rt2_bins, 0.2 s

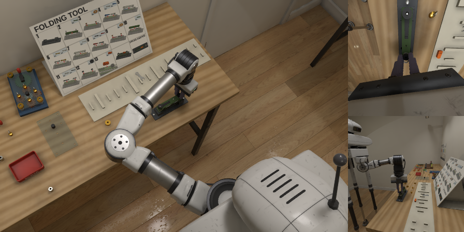R 697 -156 916, -1 -1 -100, 96 29 -1, 15. Base. Camera 193 325 2143, 32 -30 -90, -52 -85 10

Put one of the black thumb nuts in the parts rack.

0 128 127 128 128 127 214 255 128 128 128
